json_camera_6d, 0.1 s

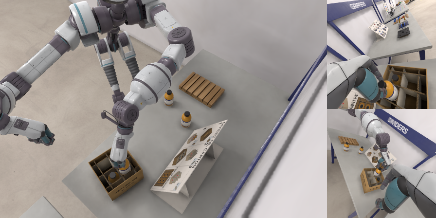R -481 128 952, -1 57 82, 99 10 -6, 18, tips 22 31 153, 23 85 155, 9 54 92. L -188 231 1070, -1 57 82, 12 -81 57, 11, tips 22 -35 153, 24 -79 155, 9 -54 82. Base. Camera 1213, 1 -57 -82
{"right": {"position": [-0.481, 0.128, 0.952], "rotation": [0.118, -0.816, 0.566, 0.993, 0.104, -0.058], "gripper": 0.018, "thumb": [0.022, 0.031, 0.153], "index": [0.023, 0.085, 0.155], "middle": [0.009, 0.054, 0.092]}, "left": {"position": [-0.188, 0.231, 1.070], "rotation": [-0.992, -0.104, 0.066, 0.123, -0.813, 0.569], "gripper": 0.011, "thumb": [0.022, -0.035, 0.153], "index": [0.024, -0.079, 0.155], "middle": [0.009, -0.054, 0.082]}, "base": [0.000, 0.000, 0.000]}

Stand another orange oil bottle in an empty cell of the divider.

{"right": {"position": [-0.480, 0.129, 0.952], "rotation": [0.118, -0.816, 0.566, 0.993, 0.104, -0.057], "gripper": 0.017, "thumb": [0.022, 0.032, 0.153], "index": [0.023, 0.085, 0.155], "middle": [0.009, 0.054, 0.092]}, "left": {"position": [-0.188, 0.247, 1.093], "rotation": [-0.992, -0.105, 0.067, 0.124, -0.813, 0.570], "gripper": 0.000, "thumb": [0.024, -0.056, 0.147], "index": [0.027, -0.058, 0.148], "middle": [0.008, -0.054, 0.082]}, "base": [0.000, 0.000, 0.000]}
